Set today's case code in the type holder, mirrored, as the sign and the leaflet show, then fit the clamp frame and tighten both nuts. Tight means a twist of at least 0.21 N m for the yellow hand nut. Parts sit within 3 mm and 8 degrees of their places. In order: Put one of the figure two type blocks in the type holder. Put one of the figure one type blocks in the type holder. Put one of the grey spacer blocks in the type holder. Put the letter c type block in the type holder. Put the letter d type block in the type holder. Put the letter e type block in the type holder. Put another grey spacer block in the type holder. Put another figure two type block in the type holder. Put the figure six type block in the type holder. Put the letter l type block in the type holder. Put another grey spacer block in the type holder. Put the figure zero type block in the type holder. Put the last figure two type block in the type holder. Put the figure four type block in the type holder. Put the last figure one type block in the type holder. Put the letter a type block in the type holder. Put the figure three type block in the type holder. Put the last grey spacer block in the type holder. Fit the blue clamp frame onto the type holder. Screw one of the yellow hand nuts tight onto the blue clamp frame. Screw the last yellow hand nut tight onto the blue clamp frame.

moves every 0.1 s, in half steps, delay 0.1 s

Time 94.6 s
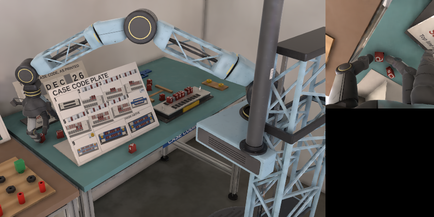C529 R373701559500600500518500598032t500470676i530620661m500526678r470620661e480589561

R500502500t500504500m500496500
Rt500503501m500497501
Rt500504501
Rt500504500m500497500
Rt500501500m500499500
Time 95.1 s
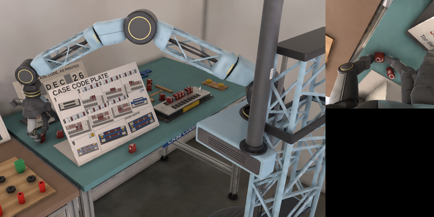C529 R373701559500600500518500598022t500475676i530623659m500521678r470620661e480589561

Rt500506498i500500499m500490497r500503498
Rt500511496i500496503m500482493r500499501
R502496501t500512495i500492506m500481492r500494504
R502478501t500513496i500492506m500482493r500491507
R505456503t500512496i500495504m500483494r500492506
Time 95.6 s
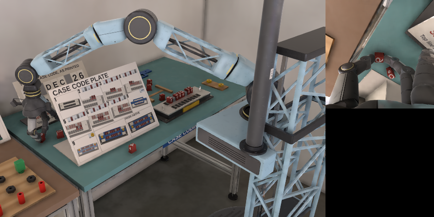C529 R373701559500600500518500598018t500477675i530613667m500518677r470617663e480589561

R520434517i500498501r500492505
R535426537t500511497r500492505
R555436559t500510497m500484494r500492505
R572460573i500502498m500485494r500492505
R579480580t500509497r500492504
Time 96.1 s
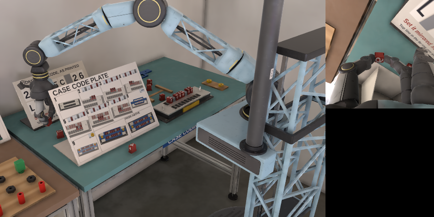C529 R382685569499600500518500598019t500477676i530604673m500519678r470605671e489575565

R583488582499498497500m500486495r500495503
R584490583499496497500t500508497m500487495r500497501e555448547
R584492583501496498500r500497501e556452546
R583492582500496500500r500498501
R581494581501494498500r500497501
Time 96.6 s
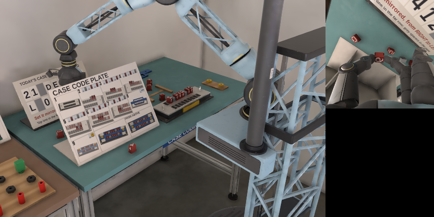C529 R405682591499600500515500599019t500477676i530602674m500519678r470597675e505559576

R581498581499494497500r500497501
R580500578499494497500
R580498578500492500500
R580496578500492500500
R582496579501492498500
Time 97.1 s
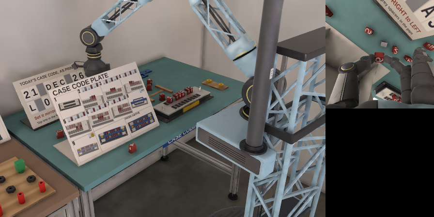C529 R427681613499600500508500600019t500477676i530602674m500519678r470594676e519549586

R582498579501492498500
R583500578499492497500e550484537
R582502579498490499500
R582504579500490500500
R584500576501490498500
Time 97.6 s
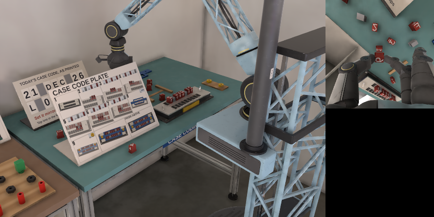C529 R449682635500600500500500600019t500477676i530602674m500519678r470594676e533544595

R588496574501488498500
R593496570500484500500
R602492556500478500500
R607486538501470498500
R603482502501458498500
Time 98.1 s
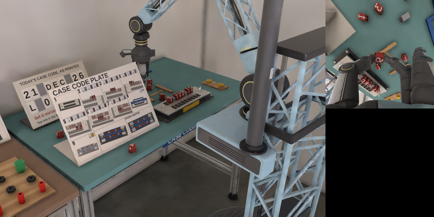C529 R475680652500600500483500599019t500477676i530602674m500519678r470594676e548539600

R595478466499450497500
R579472432499448497500
R560474410498448499500e561460439
R546494406498452499500e545470448
R539516418499460497500
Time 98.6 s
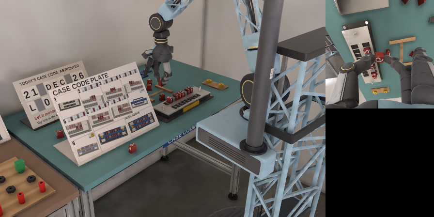C529 R497674638500600501440499580019t500477676i530602674m500519678r470594676e566528589

R524540444498474499500
R513554468498484499500
R506558487
R500552496
R498538499
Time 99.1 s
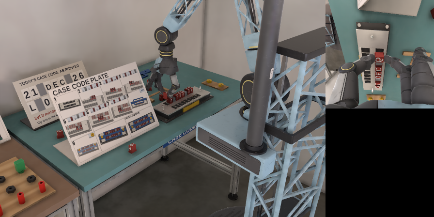C529 R502687627501600500426500567019t500477676i530602674m500519678r470594676e566528588

R500524500
R501510498
hold
hold
hold
hold
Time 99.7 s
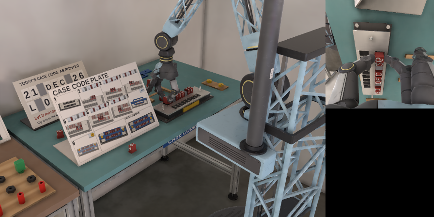C529 R502691627500600500426500568019t500477676i530602674m500519678r470594676e563530592

R499502502501500503500
R501504503502500504500
R502508501
R500508500
R500508500
R500506500
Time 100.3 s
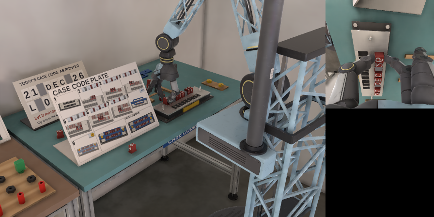C529 R502692627499600501426498568019t500477676i530602674m500519678r470594676e563530592

R501504498
R500502500
R500500500
hold
hold
